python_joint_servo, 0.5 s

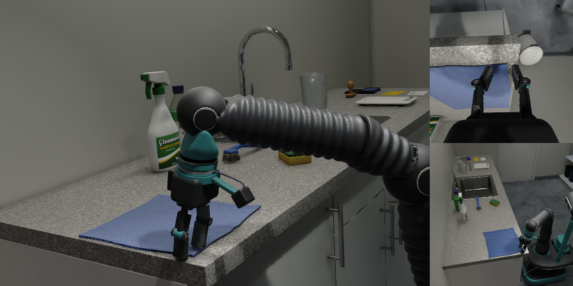R joints -45 8 66 -9 98 43, 428 318 927, 21 -1 -98, 0 100 -1, 42. Torso joints 141. Camera -111 993 1282, 56 -80 -21, -83 -56 -8
arm.servo_j([-0.785, 0.132, 1.154, -0.155, 1.709, 0.751])
arm.gripper.move(0.042)
torso.move(0.141)

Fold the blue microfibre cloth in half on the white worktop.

arm.servo_j([-0.756, 0.099, 1.200, -0.145, 1.685, 0.728])
arm.gripper.move(0.000)
